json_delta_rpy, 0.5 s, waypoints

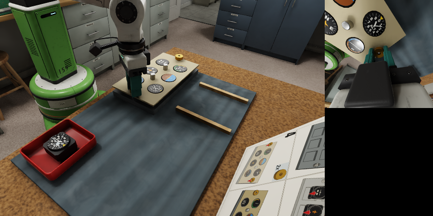R 731 -279 63, 0 0 -100, 81 -59 0, 29. Camera 1037 -670 421, -35 66 -66, 87 50 4

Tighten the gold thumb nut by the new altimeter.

{"arm": {"position": {"x": 1.0, "y": 0.6, "z": -0.3}, "rotation": {"roll": -0.1, "pitch": 0.2, "yaw": -46.2}, "grip": 0.26}}
